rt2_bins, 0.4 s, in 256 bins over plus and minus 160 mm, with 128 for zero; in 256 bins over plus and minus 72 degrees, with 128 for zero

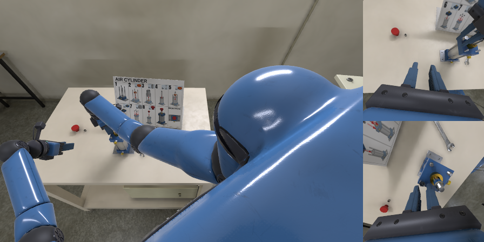R 686 -173 170, 0 0 -100, -98 21 0, 18. L 723 10 207, 31 -48 -82, -84 -54 0, 30. Base. Head -48 52. Camera 81 -55 877, 41 -46 -79, -74 -67 0

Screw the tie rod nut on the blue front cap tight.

0 125 123 128 128 128 141 206 128 128 128 128 128 128 173 128 128 128 128 128
